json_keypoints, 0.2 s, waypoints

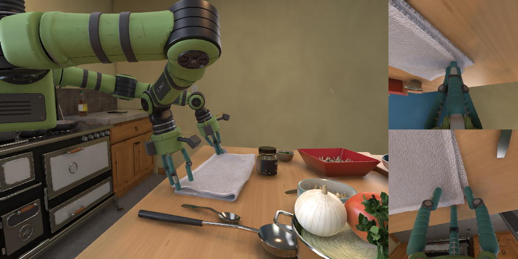R 413 -140 23, 23 -11 -97, -59 -81 -5, 50. L 706 90 24, 40 -11 -91, -40 87 -28, 4. Camera 122 -745 271, 48 86 -15, 87 -49 0
{"right": {"points": [385.2, -127.1, 139.4, 433.9, -112.1, 25.2, 392.5, -168.7, 21.7]}, "left": {"points": [657.3, 103.0, 133.5, 700.9, 100.8, 21.1, 710.3, 79.9, 27.7]}}

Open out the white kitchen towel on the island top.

{"right": {"points": [387.9, -128.4, 137.6, 431.2, -120.5, 23.0, 400.5, -162.3, 20.3]}, "left": {"points": [657.4, 102.8, 133.4, 701.7, 99.0, 21.4, 709.6, 81.5, 27.0]}}
